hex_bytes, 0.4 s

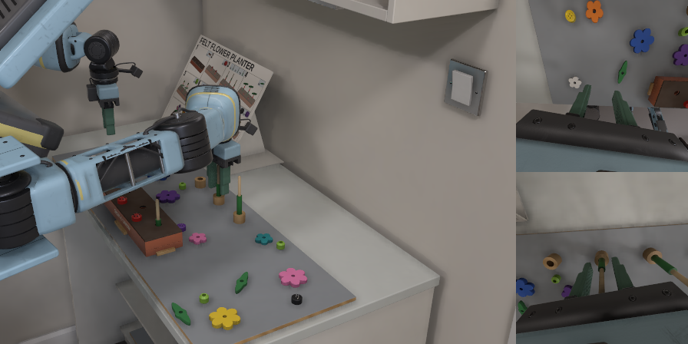R -83 729 1412, 0 100 0, 65 0 -76, 36. L -371 652 1584, 0 100 0, 35 0 -94, 40. Base. Camera 784, 1 44 90, 100 -1 0

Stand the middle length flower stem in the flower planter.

802801806800800800FFF800800800800800800A3C800800800
